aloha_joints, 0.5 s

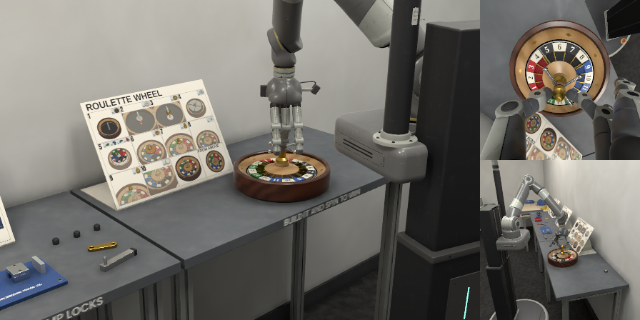R joints -75 41 -63 128 40 53 159, 447 145 146, 0 0 -100, -94 33 0, 25, tips 0 -26 176, 30 106 172, 0 22 178, -30 98 175. Torso joints 872. Base. Camera -1041 952 701, 85 -39 -35, -41 -91 0
[-1.306, 0.710, -1.108, 2.235, 0.706, 0.930, 2.772, 0.16, 0.000, -0.026, 0.176, 0.030, 0.106, 0.172, 0.000, 0.022, 0.178, -0.030, 0.098, 0.175, 0.872, 0.000, 0.000, 0.000]

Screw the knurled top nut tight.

[-1.197, 0.602, -0.965, 2.239, 0.595, 0.814, 2.220, 0.20, 0.000, -0.028, 0.176, 0.030, 0.121, 0.160, 0.000, 0.026, 0.178, -0.030, 0.117, 0.164, 0.873, 0.000, 0.000, 0.000]
